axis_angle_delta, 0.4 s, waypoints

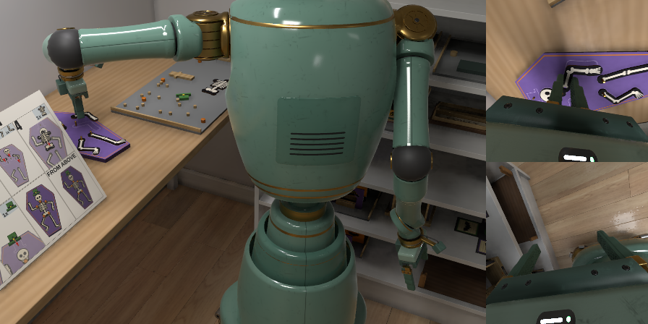R -29 -339 468, 0 -29 -96, -84 52 -16, 110. L 276 629 836, 7 2 -100, -89 -46 -7, 15. Base. Camera -1196 189 1648, 83 -2 -56, -3 -100 0

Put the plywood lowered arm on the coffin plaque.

right position: 0.0 0.0 0.0
left position: 0.0 0.0 -0.6; rotation: 0.65 -0.20 -0.73 0.4; gripper: 0.0
base: 0.0 0.0 0.0
